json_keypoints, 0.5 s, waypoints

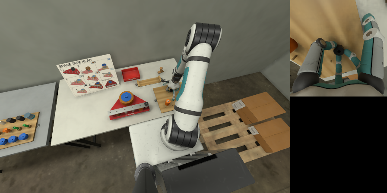R 470 -209 907, 0 0 -100, 13 -99 0, 29, tips 0 -21 146, 89 -29 145, 14 19 146, -13 19 146, -92 -30 144. Base. Head -15 61. Camera 6 168 1777, 47 -13 -87, -26 -97 0
{"arm": {"points": [470.0, -209.0, 1027.1, 467.0, -184.7, 907.1, 473.4, -233.2, 907.1], "thumb": [0.0, -20.9, 146.2], "index": [89.3, -29.0, 145.3], "middle": [13.8, 19.0, 146.0], "ring": [-13.3, 18.8, 146.2], "little": [-91.6, -30.0, 144.4]}, "base": [0.0, 0.0, 0.000], "head": [-0.262, 1.063]}

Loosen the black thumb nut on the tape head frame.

{"arm": {"points": [470.1, -208.8, 1027.2, 465.4, -174.4, 907.2, 475.1, -243.2, 907.2], "thumb": [0.0, -31.7, 146.3], "index": [103.9, -33.5, 136.6], "middle": [20.1, 26.9, 146.1], "ring": [-18.8, 25.5, 146.2], "little": [-105.9, -34.4, 135.7]}, "base": [0.0, -0.2, 0.000]}
